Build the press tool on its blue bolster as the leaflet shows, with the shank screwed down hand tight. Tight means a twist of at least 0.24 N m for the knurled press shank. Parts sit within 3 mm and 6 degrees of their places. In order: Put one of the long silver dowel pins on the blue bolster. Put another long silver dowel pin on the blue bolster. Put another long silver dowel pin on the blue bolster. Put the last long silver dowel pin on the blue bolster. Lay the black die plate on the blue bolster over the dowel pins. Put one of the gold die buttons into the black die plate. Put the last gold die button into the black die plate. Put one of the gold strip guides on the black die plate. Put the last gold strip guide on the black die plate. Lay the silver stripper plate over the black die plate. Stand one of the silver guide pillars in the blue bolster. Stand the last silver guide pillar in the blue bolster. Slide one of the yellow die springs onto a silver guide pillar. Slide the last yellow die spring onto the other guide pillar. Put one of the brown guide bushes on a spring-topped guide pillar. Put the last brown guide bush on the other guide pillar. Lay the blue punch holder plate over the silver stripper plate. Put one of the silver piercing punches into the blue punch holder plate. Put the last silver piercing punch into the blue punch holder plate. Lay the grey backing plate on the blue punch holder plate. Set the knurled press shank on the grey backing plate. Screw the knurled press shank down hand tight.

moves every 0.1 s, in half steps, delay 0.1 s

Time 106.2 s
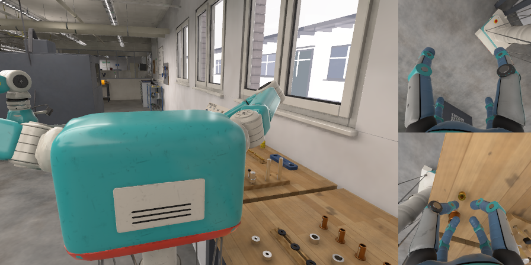C515 R512617497501600500600499492032t500477623i523500623m500522623r478500623e571523484 L355563433501600499596500526126t500573623i573500623m500427623r427500623e329518366

R494508501
R487520506
R484526509
R486526508
R491524503
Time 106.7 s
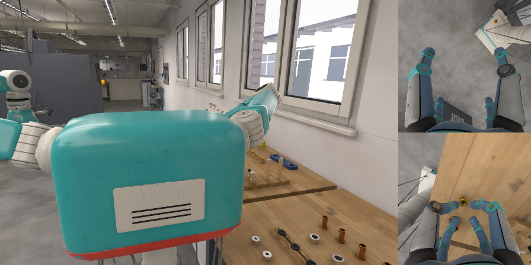C515 R510622498501600500600499492032t500477623i523500623m500522623r478500623e567527487 L355563433501600500596500526126t500573623i573500623m500427623r427500623e329518365

R496522499
R498518500
R500514500
R502508498
hold
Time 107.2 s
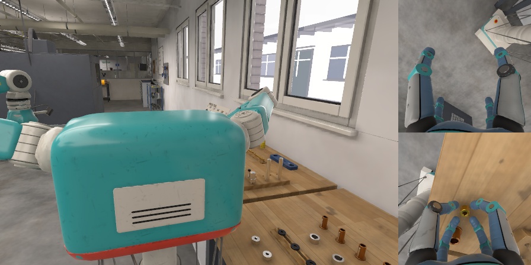C515 R509627498501600500600499492032t500477623i523500623m500522623r478500623e566530488 L355563433501600500596500526126t500573623i573500623m500427623r427500623e329518365

hold
Rt500504500i497500500m500496500r504500500
Rt500505500i496500500m500495500
Rm500495500r505500500
Rt500505500i496500500m500495500r505500500
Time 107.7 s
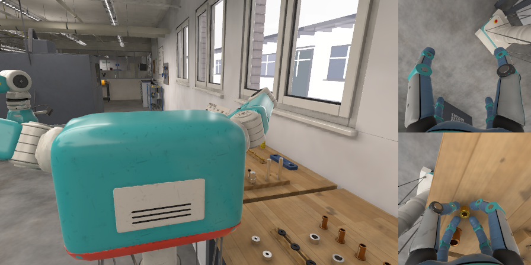C515 R509628498500600500600499492025t500481623i520500623m500519623r480500623e566530488 L355563433501600500596500526126t500573623i573500623m500427623r427500623e329518365

Rt500505500i496500500m500495500r505500500
Rt500505500i496500500m500495500r505500500
Rt500505500i496500500m500495500r505500500
Rt500499500i496500500m500499500r505500500
Rt500499499i496500500r500500499
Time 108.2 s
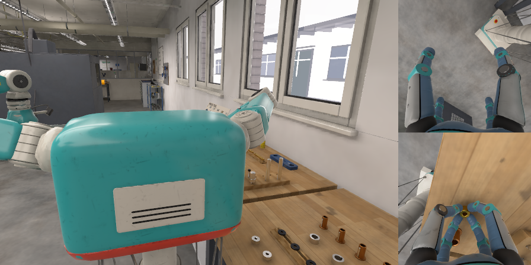C515 R509627498500600500600500492015t500486624i515500623m500515624r486500624e566530488 L355563433501600500596500526126t500573623i573500623m500427623r427500623e329518366

Rt500502499i499500500m500496499r503500499
Rt500508497i492500496m500489495r510500495
Rt500512495i486500492m500483491r516500492
Rr516500492
hold
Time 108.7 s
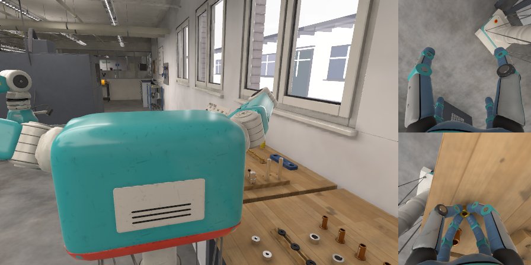C515 R509627498500600500600499492013t500487623i514500623m500513624r487500623e566530488 L355563433501600500596500526126t500573623i573500623m500427623r427500623e329518366

hold
R502476498
R509456497500504500500
R529444497500508500500
R550440494500512500500
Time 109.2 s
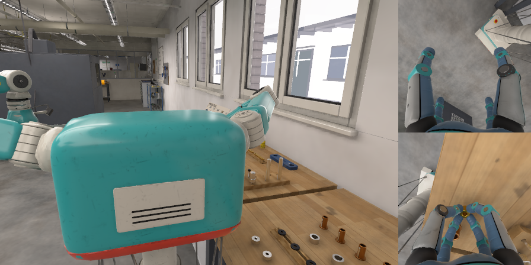C515 R510622498501600500599499490013t500487623i514500623m500513623r487500623e570525485 L355563433501600499596500526126t500573623i573500623m500427623r427500623e329518366

R562444493500514500500e563464452
R562450493500512500500e560468449
R554458493500510500500
R543466495500508500500
R535474498500506500500
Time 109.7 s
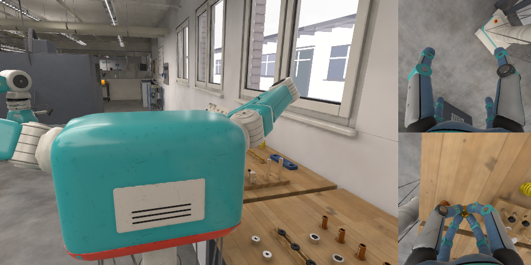C515 R527608497500600500598500478013t500487623i513500623m500513623r487500623e585518472 L355563433501600499596500526126t500573623i573500623m500427623r427500623e329518366

R523482498500504500500
R513488498
R504494499t500511495i488500494
hold
hold
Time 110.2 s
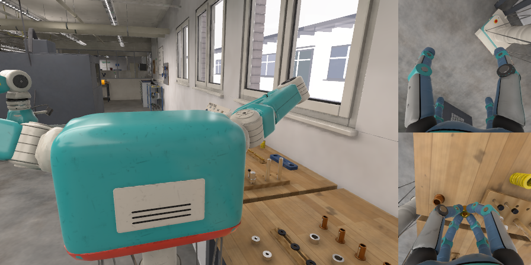C515 R530606497500600500597500477013t500487623i514500623m500513623r487500623e588518469 L355563433501600500596500526126t500573623i573500623m500427623r427500623e329518366

B503500500
B510500500
B521500501
B532500501
B542500501
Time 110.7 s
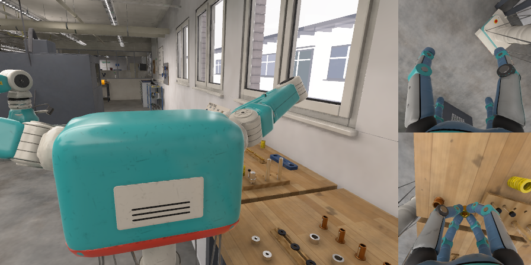C515 R529605503500600501597500477013t500487623i514500623m500513623r487500623e586518478 L354563439500600500596500527126t500573623i573500623m500427623r427500623e327518374

B550500502
B558500502
B562500503
B565501503
B566501504
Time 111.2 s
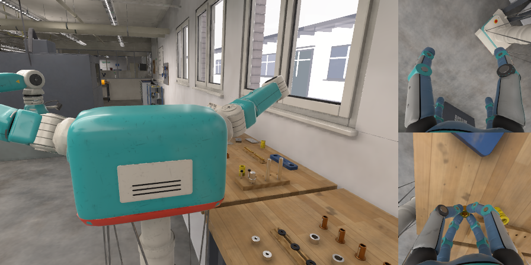C515 R520606532500600500597500477013t500487623i514500623m500513623r487500623e577518509 L346563468501600500596500527126t500573623i573500623m500427623r427500623e319518404

B564501501
Rt500511494i489501495m501485492r515501492 B560501499
B554501499
B546501499
B537501498
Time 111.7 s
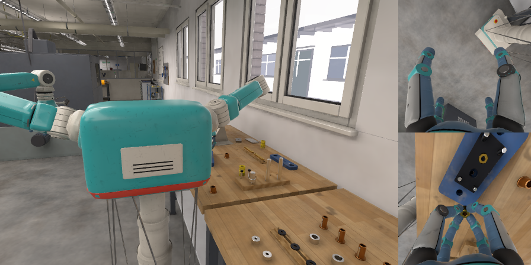C515 R509606567500600500598500478013t500487623i514500623m500513623r487500623e568518540 L336563500501600499596500528126t500573623i573500623m500427623r427500623e311518432

B526501497
B514501497
Rt500512493i488501494m501485492r515501492
Ri488501494m501485492r515501492
Ri488501494m501485492r515501492
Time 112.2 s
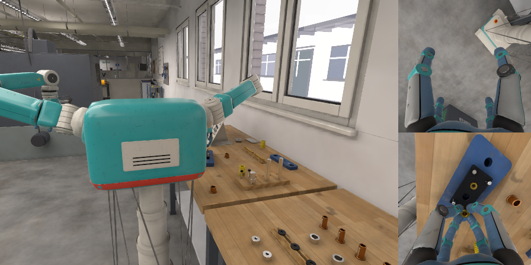C515 R508606573500600500598500478012t500488623i514500623m500514624r487500623e566518546 L334563507501600499596500528126t500573623i573500623m500427623r427500623e309518439

Ri488501494m501484492r515501492
Ri489501494m502484492r515501492
Ri489501494m502484492r515501492
Ri489502495m502484492r515501492
Ri489502495m502484492r515502492
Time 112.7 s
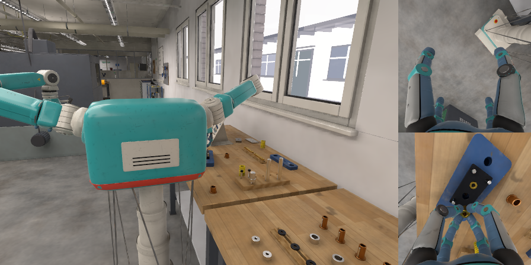C515 R508606573500600500598500478012t500488623i514500623m500514624r487500623e566518546 L334563507501600500596500528126t500573623i573500623m500427623r427500623e308518439

Ri489502495m502484492r515502492
Ri489502495m502484492r515502492
R500510502i489502494m502484491r515502492
R499530506500502500500i488502494m502484491r515502492
R499540508500504500500i488502494m502484491r515502492
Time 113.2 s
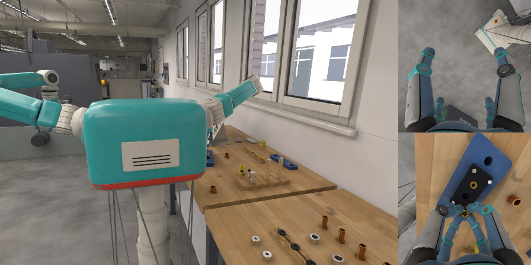C515 R508609573500600500597500477012t500488623i514500623m500514624r487500623e565519548 L334563507501600500596500528126t500573623i573500623m500427623r427500623e309518439

R496536510500504500500i489502495m502484492r515502492
R497522506500504500500i489502495m502484492r515502492
R500508500502502500500i489502495m502484492r515502492
Ri488502494m502484491r515502492
Ri488502494m502484491r514502492
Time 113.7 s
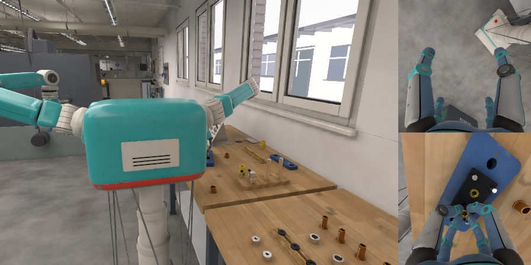C515 R507615575500600500597500475013t500488623i514500623m500514624r488500623e564522550 L334563507501600500596500528126t500573623i573500623m500427623r427500623e309518439

R500496500i488502494m502483491r514502492
Ri488502494m502484491r514502492
Ri488502494m502484491r514502492
Ri488502494m502484491r514502492
Ri488502494m502484491r514502492
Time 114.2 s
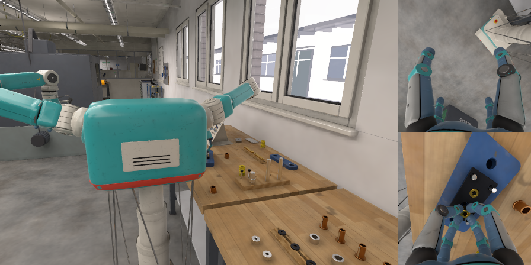C515 R507615575500600501597500475012t500488623i514500623m500514624r488500623e564522550 L334563507501600500596500528126t500573623i573500623m500427623r427500623e309518439

Ri488502494m502484491r514502492
Ri488502494m502484491r514502493
Ri488502494m502483491r514502493
Ri488502494m502483491r514502493
Ri488502494m502483491r514502492
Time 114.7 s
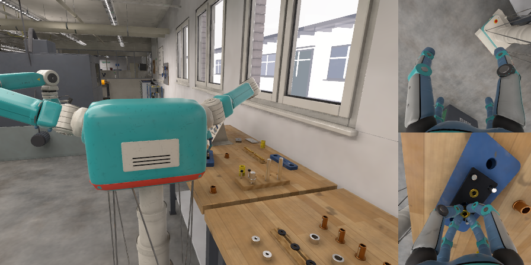C515 R507615575500600500597500475012t500488623i514500623m500513624r487500623e564522550 L334563507501600500596500528126t500573623i573500623m500427623r427500623e309518439

R500500498i488502494m502483491r514502492
R500504500498500500500i488502494m503483491r514502492
R500506500498500498500t501511494i488502494m503483491r514502493
R500506500498500498500t501511494i488503494m503483491r514502493
R500506500t501511494i488503494m503483491r514503493
R500506500t501511494i488503494m503483491r514503493
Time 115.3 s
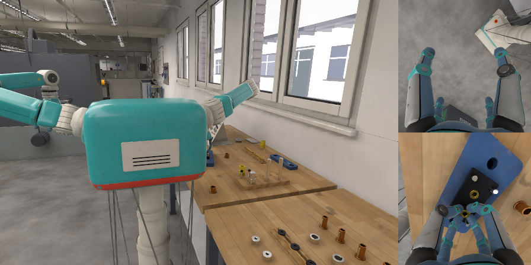C515 R507617575501600499597498475012t500488623i514500623m500513624r487500623e562523552 L334563507501600500596500528126t500573623i573500623m500427623r427500623e309518439

R500504498t501511494i488503495m503483491r514503493
R500504498t501511494i488503495m503483491r514503493
R500504498t501511494i488503495m503483491r514503493
Rt501512493i487503493m503482490r515503492
Rt501511494i488503494m503483491r514503493
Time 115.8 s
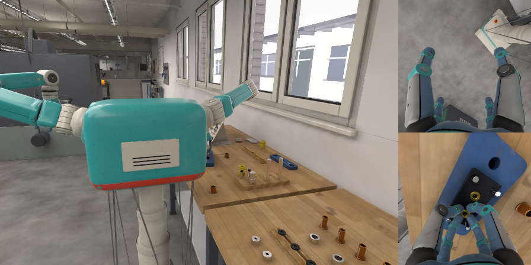C515 R507618575501600499597498475012t500488623i514500623m500513624r487500623e562524552 L334563507501600500596500528126t500573623i573500623m500427623r427500623e309518439

Rt501511494i488503494m503483491r514503493
Rt501511494i488503494m503483491r514503493
Rt500506497i494501497m502491496r507501497
Rt500501500i499500500m500499500r501500500
Rt500499500i501500500m500501500r499500500
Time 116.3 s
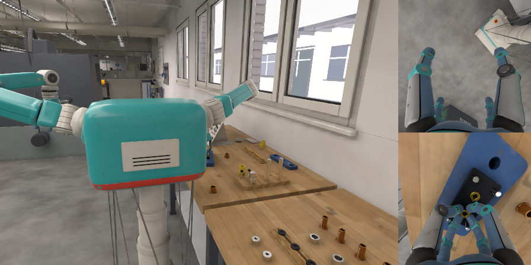C515 R507618575501600499597499475014t500487623i514500623m500514624r487500624e562524552 L334563507501600500596500528126t500573623i573500623m500427623r427500623e309518439

Rt500497500i503500500m500503500r497500500
Rt500496499i504500499m500503499r496500499
Rt500495499i505500499m500505499r495500499
Rt500497500i503500500m500503500
Rm500502500
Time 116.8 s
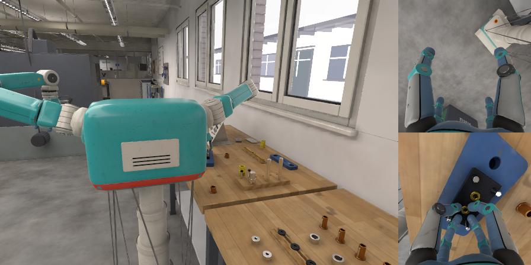C515 R507618575501600499597499475023t500482623i519500623m500518623r482500623e562524552 L334563507501600500596500528126t500573623i573500623m500427623r427500623e309518439

Rr499500500
hold
hold
hold
hold
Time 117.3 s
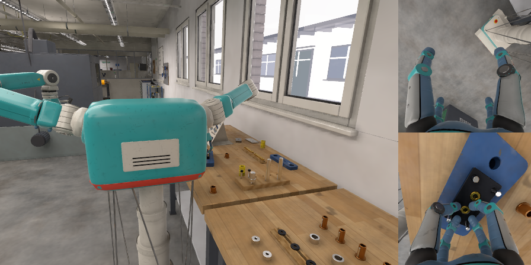C515 R507618575501600499597499475025t500481623i520500623m500519623r481500623e562524552 L334563507501600500596500528126t500573623i573500623m500427623r427500623e309518439

hold
R502472500
R506446503500502500500t500496500i503500500m500504500r496500500
R521428510500504500500t500489500i510500500m500511500r489500500
R543428520500508500500
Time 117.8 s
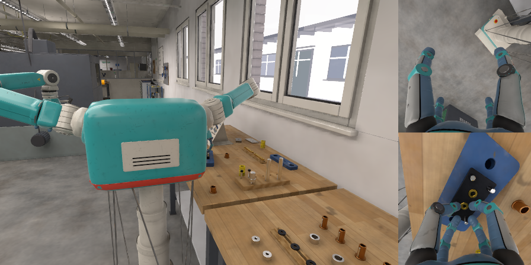C515 R508611576501600499597499474028t500479623i521500623m500521623r479500623e565520548 L334563507501600499596500528126t500573623i573500623m500427623r427500623e309518439

R569454534500510500500e536484456
R586486543500508500500
R593504547500508500500
R597512547500510500500
R597516549500510500500
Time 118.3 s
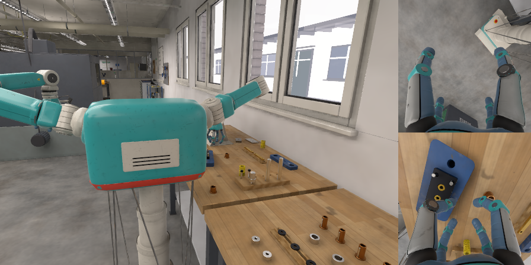C515 R532605588501600499594499465046t500470623i529500623m500530624r470500623e574520538 L334563507501600500596500528126t500573623i573500623m500427623r427500623e309518439

R595516549500508500500
R595516549500508500500
R597516549502508500500e499510506
R595514547502508500500e493512515
R595514547502510498500
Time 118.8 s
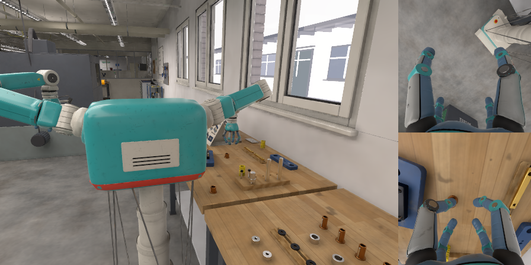C515 R556609601500600499591500458046t500470623i530500623m500530624r470500623e575524539 L334563507501600500596500528126t500573623i573500623m500427623r427500623e309518439

R589514546500510498500
R584512543500508500500
R573510537502506500500
R562508531502506500500
R545506522
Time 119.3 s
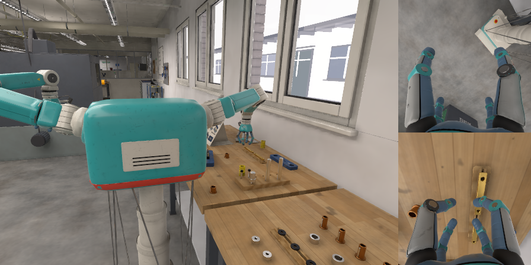C515 R580614613500600499587500451046t500470623i530500623m500530624r470500623e570533547 L334563507501600500596500528126t500573623i573500623m500427623r427500623e309518439

R530502515
R515500507500502498500
R506498501
hold
hold
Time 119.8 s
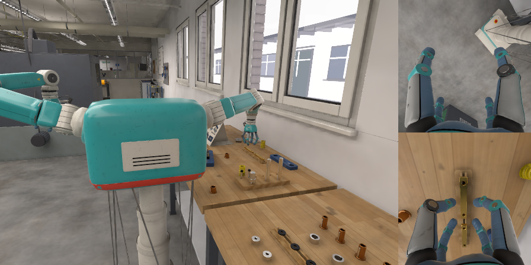C515 R584615615500600499586499450046t500470623i530500623m500530624r470500623e569536549 L334563507501600500596500528126t500573623i573500623m500427623r427500623e309518439

hold
hold
hold
R498510500
R498524500502500500500
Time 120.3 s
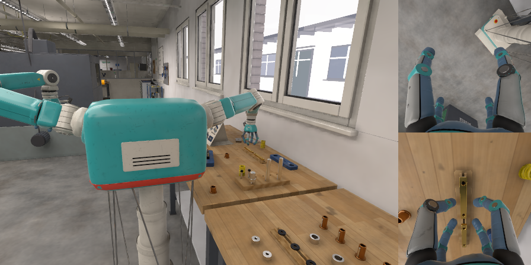C515 R584615615500600499586499450046t500470623i530500623m500530624r470500623e568536549 L334563507501600500596500528126t500573623i573500623m500427623r427500623e309518439

R496532499
R496532499
R498528500500498500500
R500524500
R502518500
